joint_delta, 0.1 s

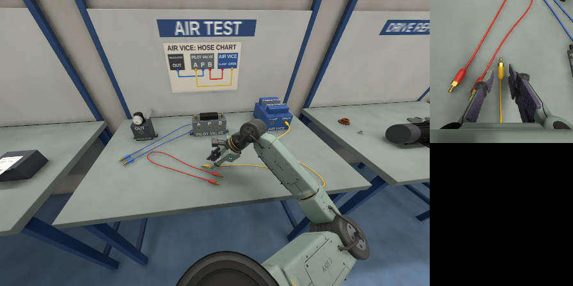R joints 59 70 -69 120 -83 86 -49, 658 111 42, 7 58 -81, 94 23 24, 30. Torso joints 592. Base. Head 11 40. Camera 239 17 512, 75 15 -64, 20 -98 0

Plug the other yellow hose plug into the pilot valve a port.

R499490484502483491498500 B500500500 E501500
